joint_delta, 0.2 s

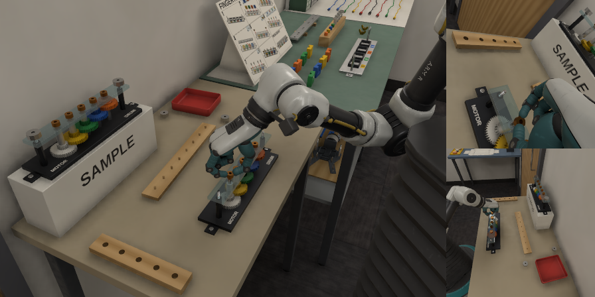R joints -1 15 124 9 -84 12, 416 -286 81, 0 0 -100, 100 -8 0, 4, tips 18 33 106, 19 59 108, 6 45 62, -10 42 56, -22 42 51. Torso joints 371. Base. Camera 605 302 608, -23 -77 -59, -96 28 0

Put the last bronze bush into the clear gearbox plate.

R499499496499504499496t500502498i500495497m500499501r499500500l501499501 B500500500
